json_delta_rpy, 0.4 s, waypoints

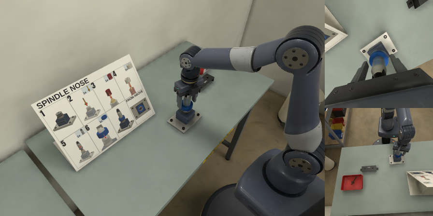R 509 100 117, 0 0 -100, -17 -99 0, 65. Base. Camera 66 616 800, 52 -44 -73, -65 -76 0

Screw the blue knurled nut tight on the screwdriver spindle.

{"arm": {"position": {"x": -0.6, "y": -0.4, "z": -0.6}, "rotation": {"roll": 0.1, "pitch": 0.2, "yaw": 51.3}}, "base": {"forward": 0.1, "left": -0.2, "turn_left": 0.0}}
